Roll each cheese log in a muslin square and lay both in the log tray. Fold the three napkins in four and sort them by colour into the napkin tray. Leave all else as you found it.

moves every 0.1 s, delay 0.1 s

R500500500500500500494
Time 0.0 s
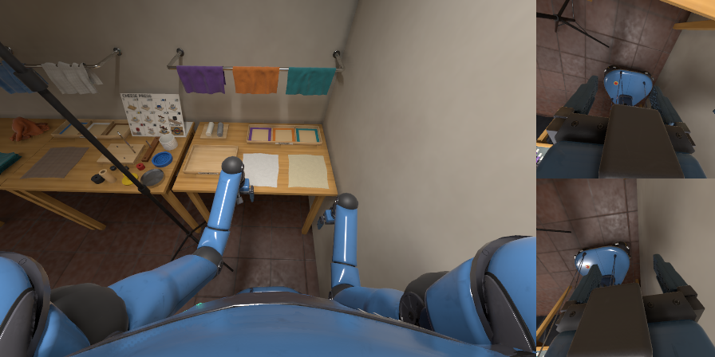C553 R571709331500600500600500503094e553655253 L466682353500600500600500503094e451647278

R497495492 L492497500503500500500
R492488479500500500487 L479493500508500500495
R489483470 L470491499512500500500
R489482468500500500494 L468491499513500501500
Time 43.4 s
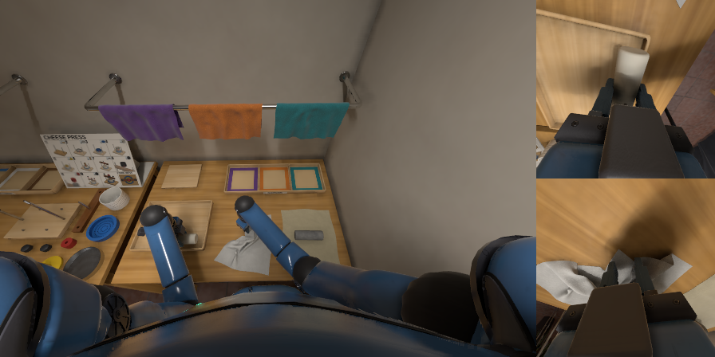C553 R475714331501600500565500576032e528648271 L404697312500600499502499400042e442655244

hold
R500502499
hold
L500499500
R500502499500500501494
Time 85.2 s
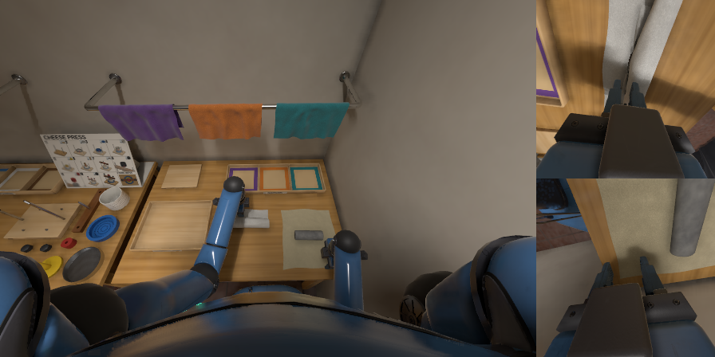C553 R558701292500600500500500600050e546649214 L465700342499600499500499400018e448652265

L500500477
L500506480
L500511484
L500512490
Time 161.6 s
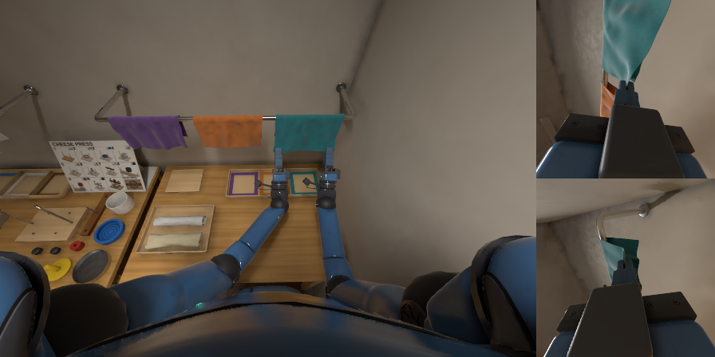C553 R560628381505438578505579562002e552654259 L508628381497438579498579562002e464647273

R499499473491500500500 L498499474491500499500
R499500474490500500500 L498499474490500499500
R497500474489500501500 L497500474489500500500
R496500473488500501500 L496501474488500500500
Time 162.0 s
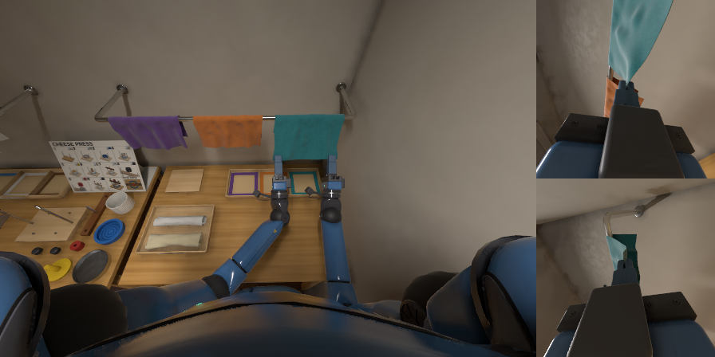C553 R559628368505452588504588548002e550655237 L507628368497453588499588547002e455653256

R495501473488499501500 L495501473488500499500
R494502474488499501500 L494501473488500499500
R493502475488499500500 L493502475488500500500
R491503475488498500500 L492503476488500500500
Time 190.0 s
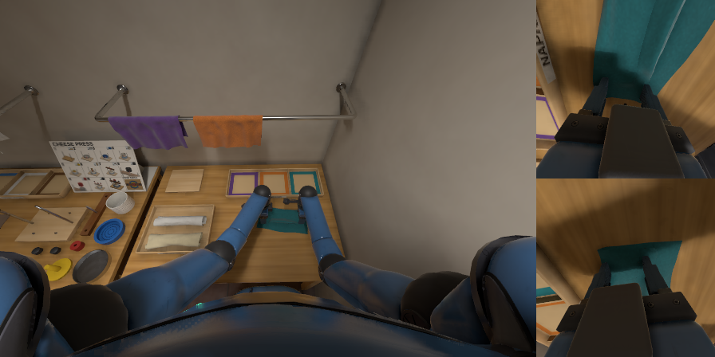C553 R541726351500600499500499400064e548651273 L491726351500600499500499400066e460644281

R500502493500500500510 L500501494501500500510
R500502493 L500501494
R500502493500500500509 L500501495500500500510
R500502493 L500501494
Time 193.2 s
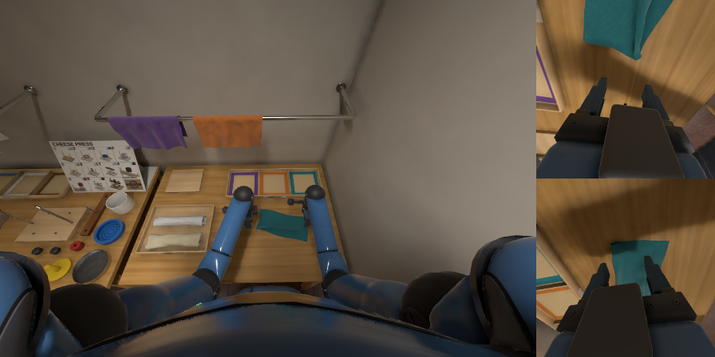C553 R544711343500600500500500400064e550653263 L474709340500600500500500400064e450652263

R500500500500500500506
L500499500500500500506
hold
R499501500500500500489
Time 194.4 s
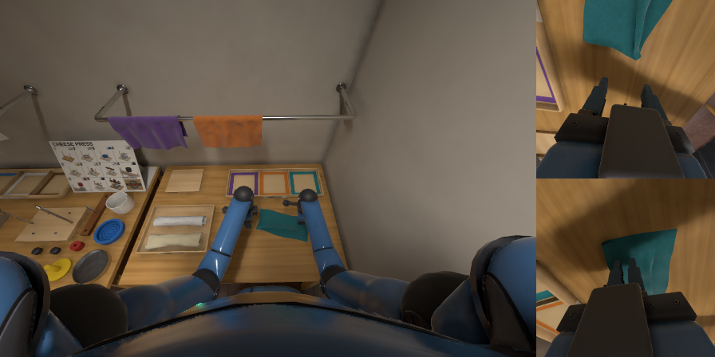C553 R539723343500600497484497401013e548653266 L474709339500600500500500400060e450652263

R500507499
R500502499 L500500500
hold
R500501499500500500507
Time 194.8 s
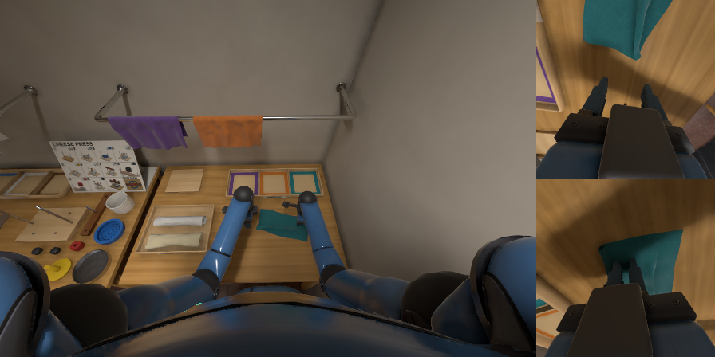C553 R539726343499600497484497401021e548653266 L474709340500600500500500400060e450652264

R500501498
R499501496500500500508
R499501495
R500501495499500500508
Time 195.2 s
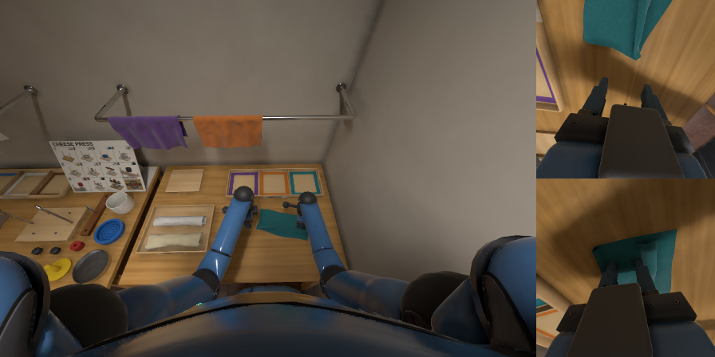C553 R539726342499600498484498401036e548653265 L474709340500600500500500400060e450652263

R500501494
R500501495499500500507
R499501495
R499501495500500500508
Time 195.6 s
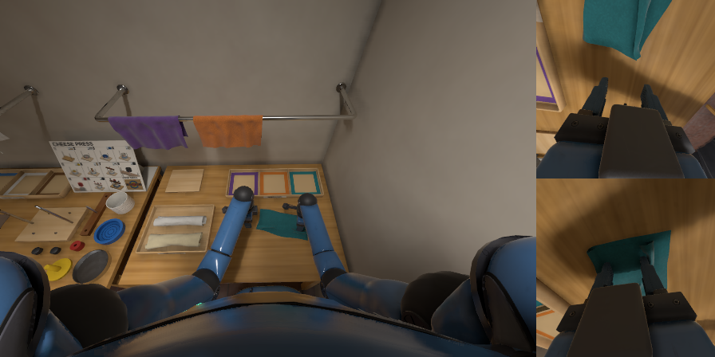C553 R539726340499600497483497401051e549653263 L474709340500600500500500400060e450652263

R499501495
R500501495499500500508
R500501494
R500501495500500500507
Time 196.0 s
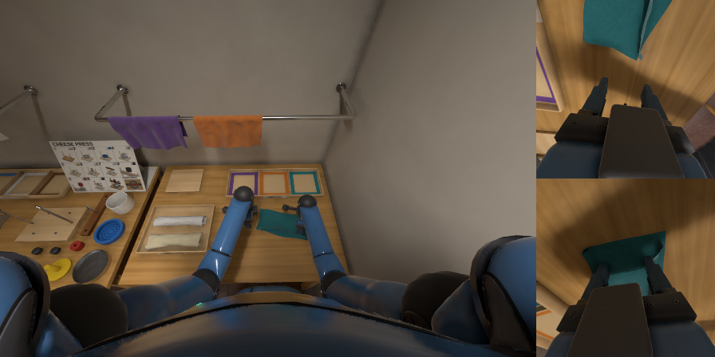C553 R538726339499600498484497401067e549654261 L474709340500600500500500400060e450652263

R500501495
R499501495499500500508
R499501494
R500501495499500500508
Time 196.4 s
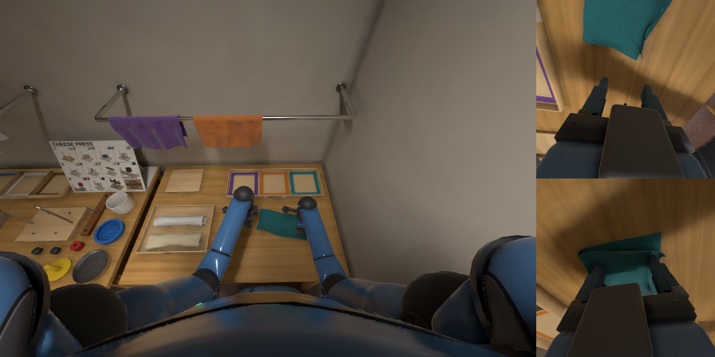C553 R538726337499600498484498401082e549654260 L474709340500600500500500400060e450652263

R500501495
R499501495
R499501495
R500500495499500500497
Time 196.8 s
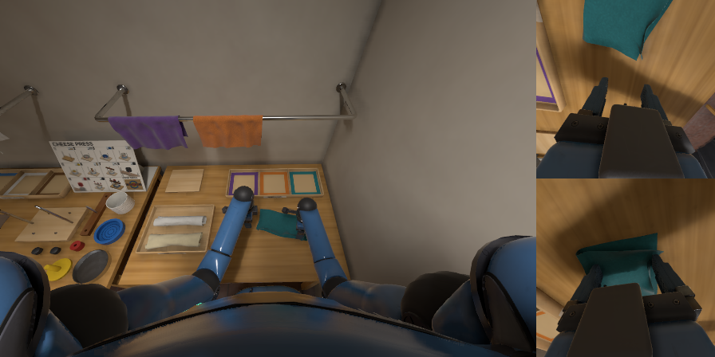C553 R538726335499600498483498401090e549654258 L474709340500600500500500400060e450652263

R500493496500500500496
R500484499500500500504
R500477504501500500490
R501474508
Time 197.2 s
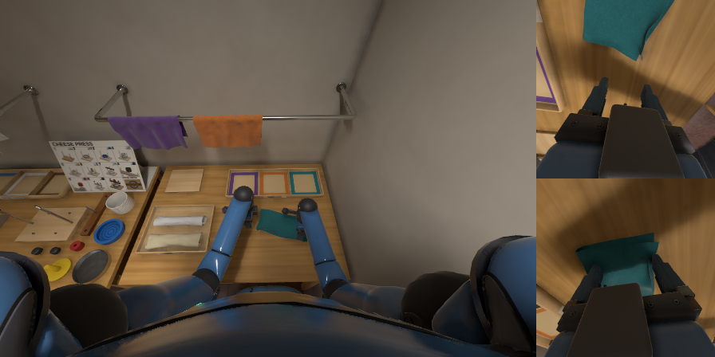C553 R538721334499600498483498401080e549654256 L474709340500600500500500400060e450652263

R501477510501500499500
R501483511501500499500
R501491506501500500500
R501497502
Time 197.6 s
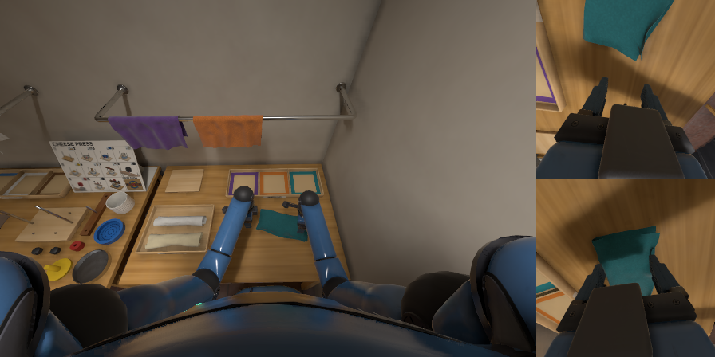C553 R538713338500600500483500401080e549654258 L474709340500600500500500400060e450652263

hold
hold
R499500501500499500500 L502500498500499499500
R498500503500497500503 L504500497501497498503
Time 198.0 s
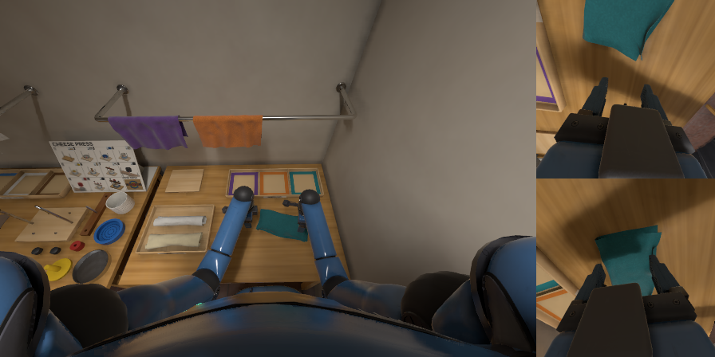C553 R538712338500600500483500401080e549654259 L474709340500600500500500400060e450652263

R496500506500493500500 L506500494502494498500
R494500509500490500495 L509500491503492497500
R492500511500488500500 L513500489504489495500
R491499513500485500490 L515500487505487494494
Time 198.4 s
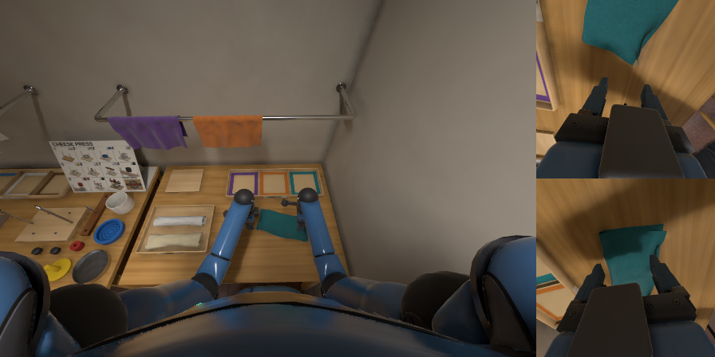C553 R537713341500600500493500400083e548654261 L477709337503600503508502400064e449653259

R491500513500483500500 L517501487505486493500
R490500513500483500491 L517502488505485493493
R490501512500482500500 L517503489505485493500
R491501512500482500497 L517503490506485493500
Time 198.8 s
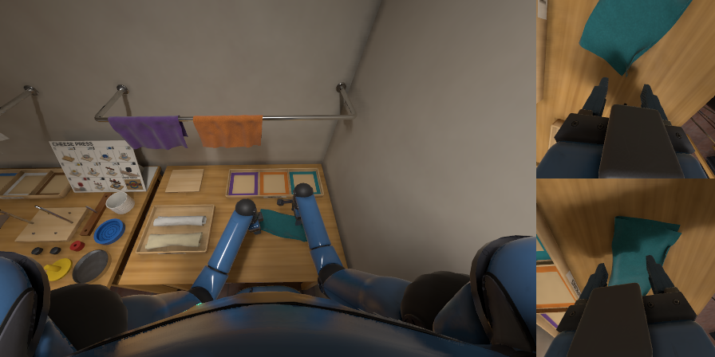C553 R532713347500600500521500402070e546652269 L485709331512598513532508406056e446655249

R492502510500483500500 L517503491506485493500
R492501509500483500500 L517503492505485493500
R492501508500482500500 L517503494505486493500
R492502508500482500495 L517504496506486493503
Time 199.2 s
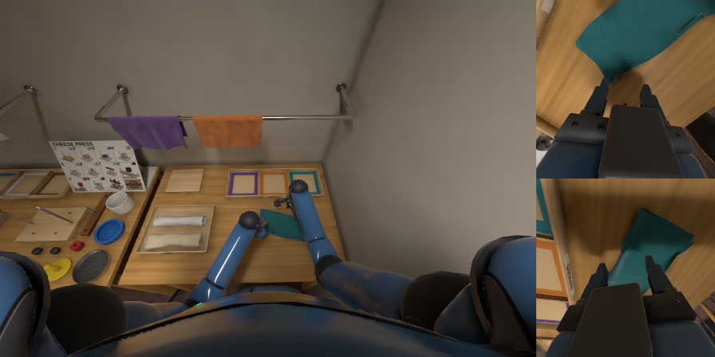C553 R528713352500600500546499411067e544650274 L493711327518595525554511417056e443655242

R492503506500483500500 L516504497506485493500
R493502504500483501497 L515504498505485493497
R494502502500483501500 L515504500505485493500
R493502502500483500500 L515503501506485493493
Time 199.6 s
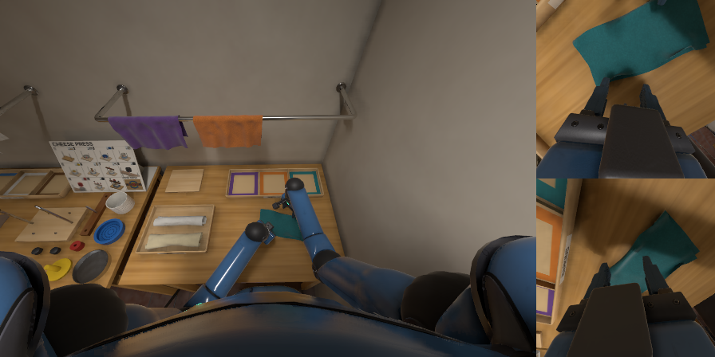C553 R525715354500600499568500427059e543649276 L500713326520591537573511432059e441655240

R493503501500482500500 L515503502506485493500
R494504500500482500495 L515505503505485493500
R495506499500483500500 L516505505505485493500
R495507499500483500500 L515506506505485494500
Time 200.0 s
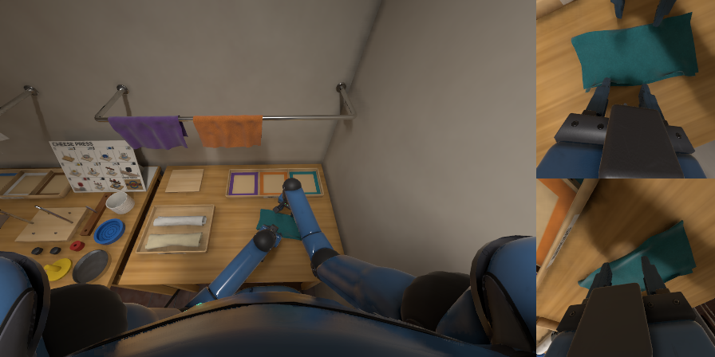C553 R522716354500600499585499448054e542649278 L506715327519585549587508452053e442655241

R495508498500483500500 L514507506505486494500
R495509498500484500496 L513507507505487493503
R496508498500486500500 L511506507505488494500
R497506499500489500500 L509505505504490496500
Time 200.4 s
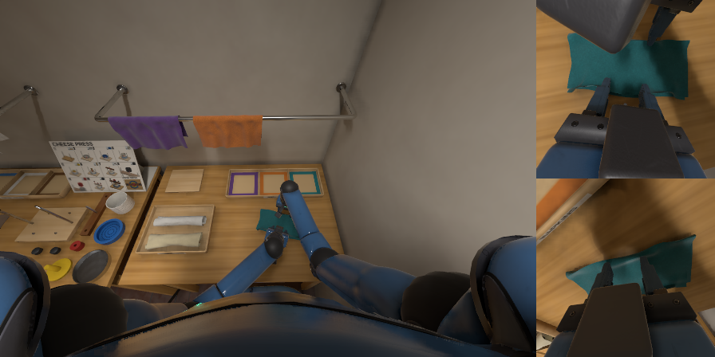C553 R520720354500600499596499471050e541649278 L512718330516579559596502472053e445655244

R499504498500493500500 L506503504502494497500
R500502499500496500500 L503502502501497498503
R500501499 L501501501500498499495
L501500500500499500500
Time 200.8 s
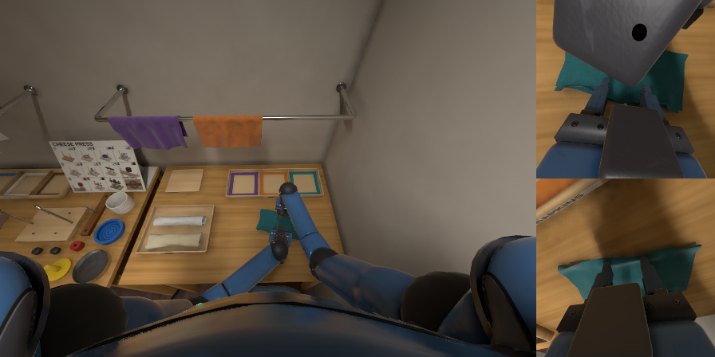C553 R519722353501600499598499480050e541649278 L515719332513577563598499480056e447655246

hold
hold
hold
hold
R500506499 L500507500
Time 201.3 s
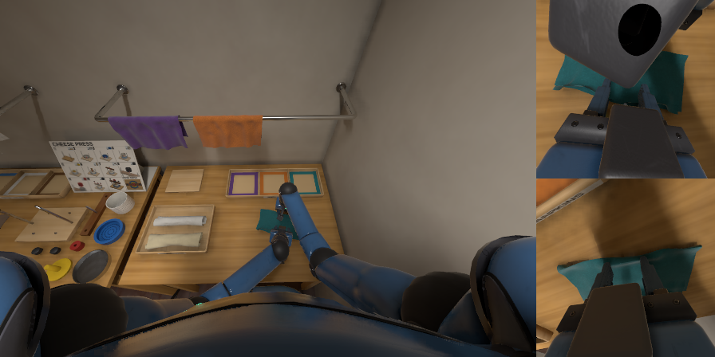C553 R519722353501600499598499480050e541649278 L515719332513577563598499481051e448655246

R500512499 L500514500
R500512499 L500513500
R500508500501500500492 L500508499500500500492
R501503500 L501504499
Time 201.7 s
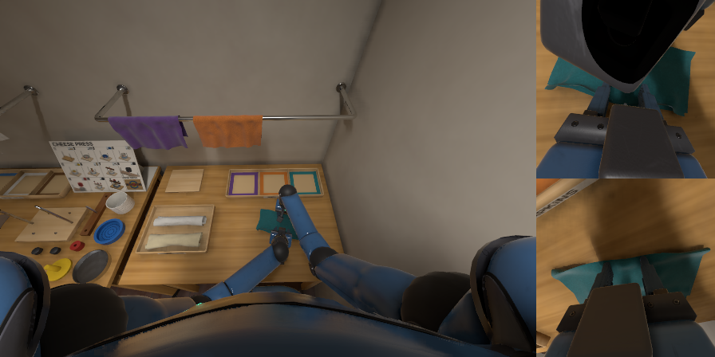C553 R519726353501600500598499480050e541648278 L515724332513577563598499481051e449655247

R502502499500500500490 L501503499500500500490
R503503499 L502503499
R504503499499500500490 L503503499499500500490
R505502499500500500490 L504503499499500500490
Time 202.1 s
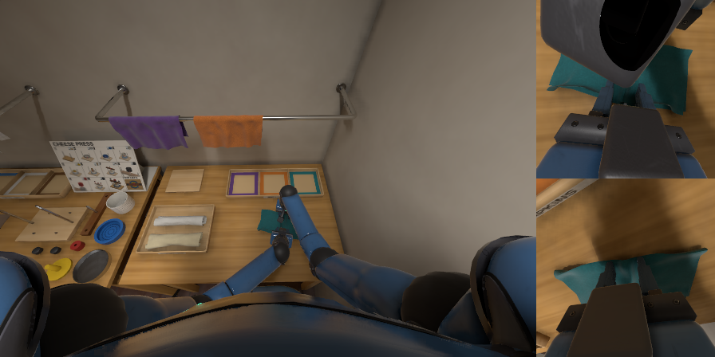C553 R520726353500600500598500480030e542649278 L516724332513576563598500481031e450655248

R505502499500500500490 L504503500499500500490
R505502498 L504503499
R505502498500500500490 L504502499499501500490
R505502499 L504503499
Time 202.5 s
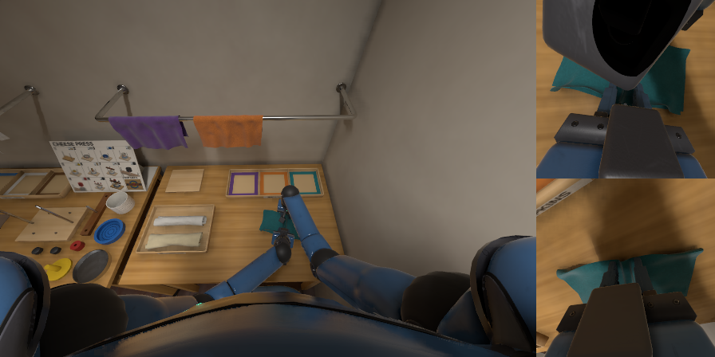C553 R522726353500600500598500480022e542649277 L518724332513576563598500480026e450655248

R504502499499500500490 L504503499499500500490
R504502499499500499490 L503503499499500500490
R504502499500500500493 L503503499500500500492
R504502499500500500494 L503503499500500500494
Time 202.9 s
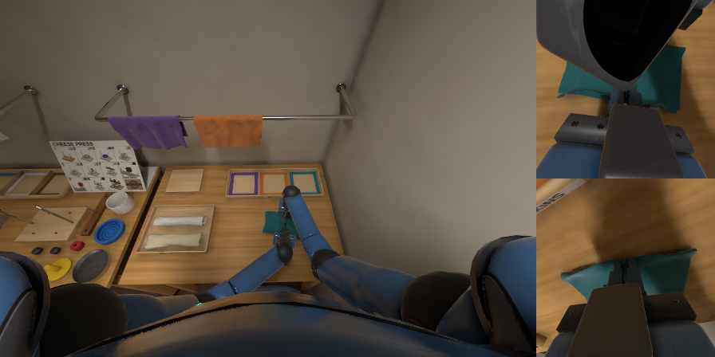C553 R523726352500600500598500480008e543649277 L520724331513576563598499480007e451655249

R505502498 L503503499
R505502498 L503503499
R505502499 L504503499
hold
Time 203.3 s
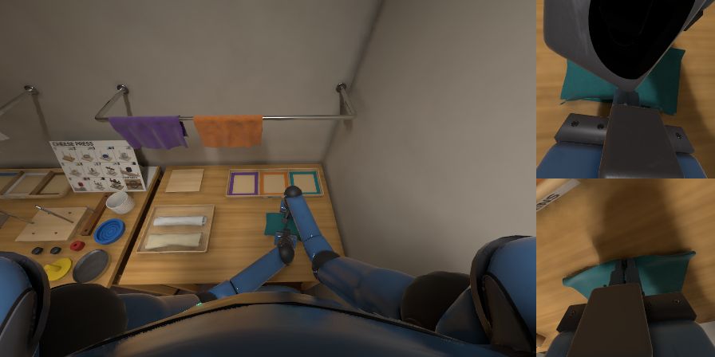C553 R525726352500600500598500480008e544649276 L521724331513576563598499480004e452654249

hold
hold
R501499499 L500500499
R501495499 L500495499
R501488500 L500487500
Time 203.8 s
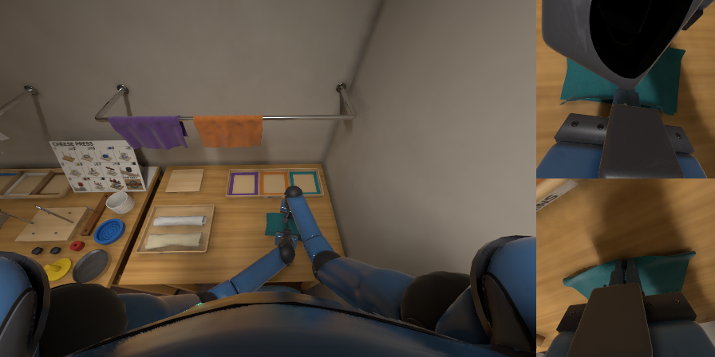C553 R525725352500600500598500480005e544650275 L521724331513576563598499480004e452654249

R500480500 L500480500
R499473499 L500473499
R499468500 L499469499
R501466501500502501500 L499466501500502501500
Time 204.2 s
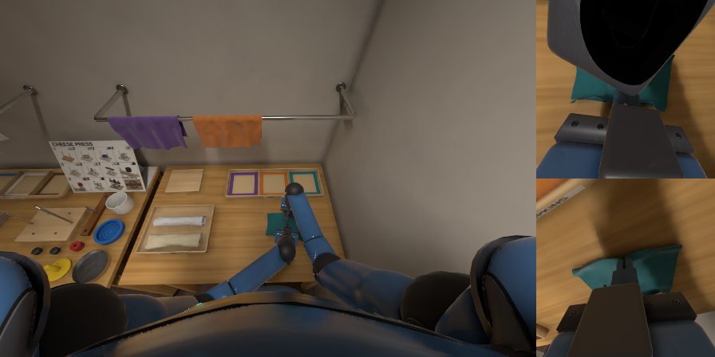C553 R525716351500600500598500480003e544650274 L521714330513577563598499480004e449655247

R504466503500505502500 L500466504500505502500
R506467505501509503500 L500467507501509504500
R508468507501513505500 L499469510502513505500
R510472507502515506500 L499472511502515506500
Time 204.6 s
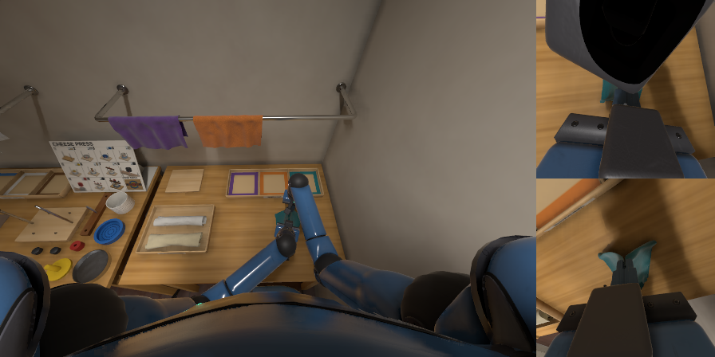C553 R527701353496600501595504470003e545650274 L521699333517577562595503470004e448655246

R510477508503516506500 L499476512503516506500
R510483508503516506500 L501482512504516506500
R511487507503516506500 L502487513504516506500
R512490507504516506500 L502490514504516506500
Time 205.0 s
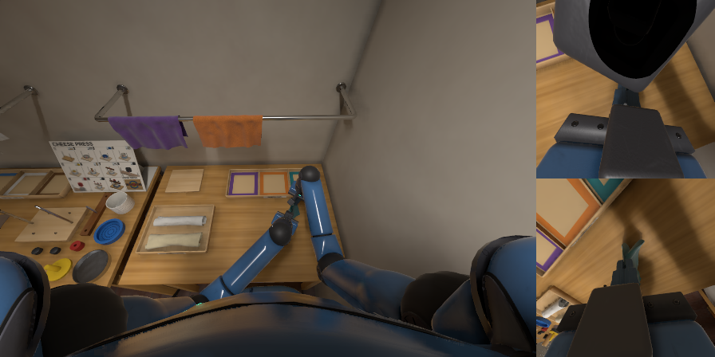C553 R531691357488599507585514449003e548650274 L521690338525576560585514448004e449655248

R512491508504516505500 L502491515504516506500
R512492508504516505500 L503492515505516506500
R512492507505516505500 L504492515505516505500
R512493507506516505500 L504492515506516505500
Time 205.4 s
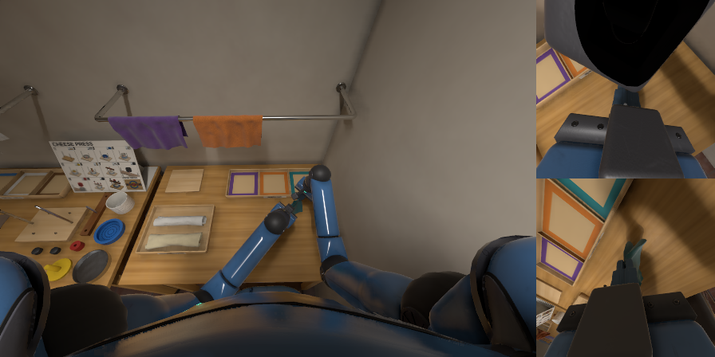C553 R537688360483597517568524431003e550651271 L522686344533574558568524431004e451654251

R512494507506516504500 L504493516506516505500
R511494508506516504500 L504495516506516504500
R511494508507516504500 L505494517506516504500
R512495507507516503500 L505495517507515504500
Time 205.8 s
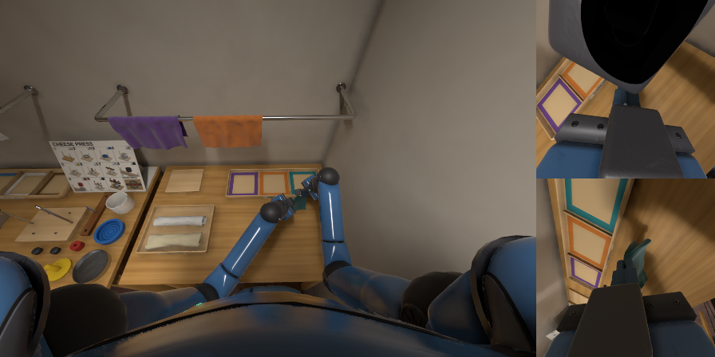C553 R542685363482594531547535419003e551652267 L524683352542572556547535419004e453654256

R512496507507516503500 L506495517507515503500
R512496508507516503500 L507497517507516502500
R512497507508516502500 L508497518508516502500
R511497507508515501500 L508498517508516502500
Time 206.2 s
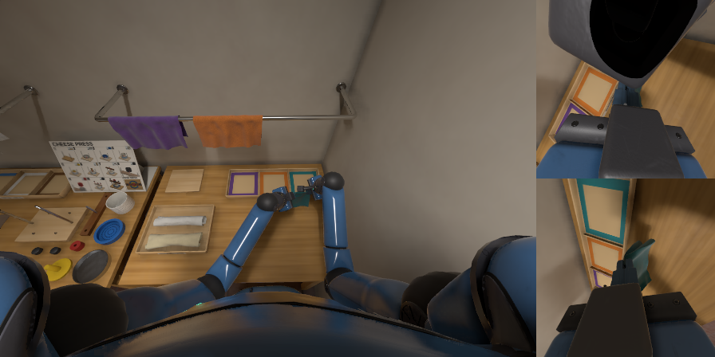C553 R547683367487589544525546415003e552653263 L527681360552568552525546415004e455652262

R511498507507515501500 L508497517507515502500
R509499507507513501500 L507499515506513501500
R507500506506510501500 L506500512505510501500
R505500503504507500500 L504500508504507500500
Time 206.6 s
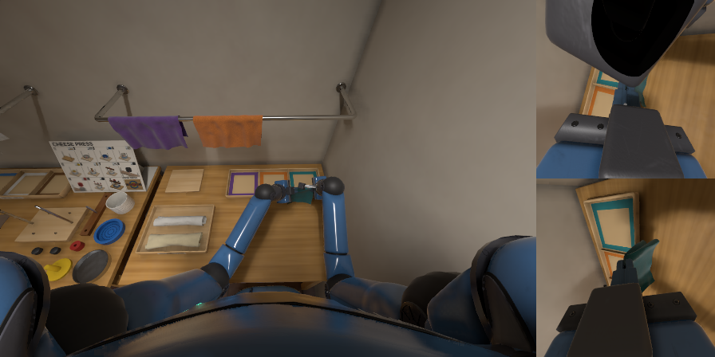C553 R552682369496583555506555417003e551654259 L530681367561564547506555417004e457650269

R503499501502504500500 L502499505502504500500
R501499500501502500500
hold
R500500500
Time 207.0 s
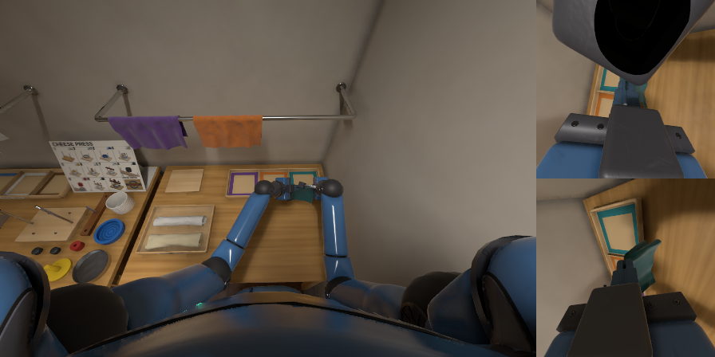C553 R553682370499582557502557418003e551654258 L531681369563563545502557418004e458649271

hold
L501500500
hold
hold
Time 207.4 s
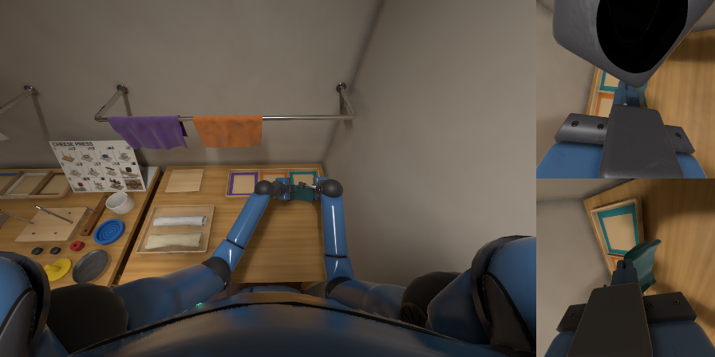C553 R553682370499582557502557418003e551654258 L531681369563563545502557418004e458649271

R500499500
Re500506503 Le500506500
R500499500e500509503 Le500510500
Re500511504 L500499500e500511501
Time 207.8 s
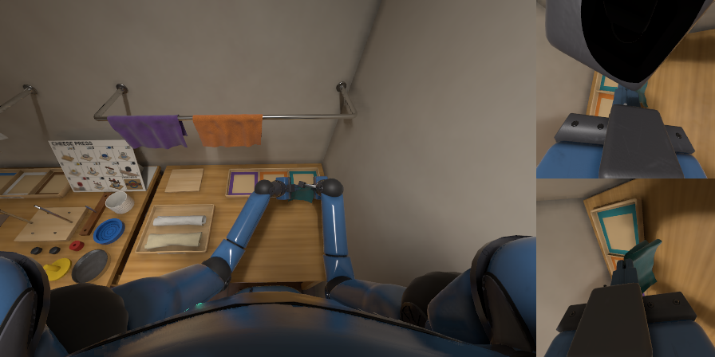C553 R553681370499582558502558418003e551653259 L531679369563563545502557418004e458648271

Re500511505 L500498500e500512501
Re500514505 Le501514501
Re500515506 Le501516502
Re500517507 Le501517503
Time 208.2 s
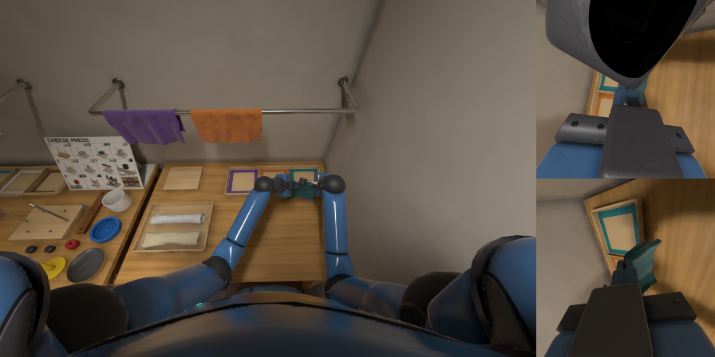C553 R553674370499582557502558418003e551654261 L531672368563563545502557418004e458649272

Re500518508 L500498500e502518504
Re500518509 Le502518504
R500499500e500518510 Le502518504
Re500518510 L500500500e502518505
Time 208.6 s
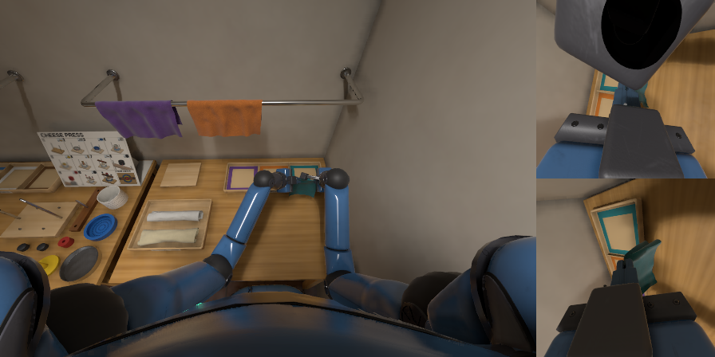C553 R553666370499582558502558418003e551652264 L531664368563563545502557418004e459647273

Re500518511 Le502518505
Re500518511 Le503518506
Re500518512 Le503518506
Re500517513 Le503518506
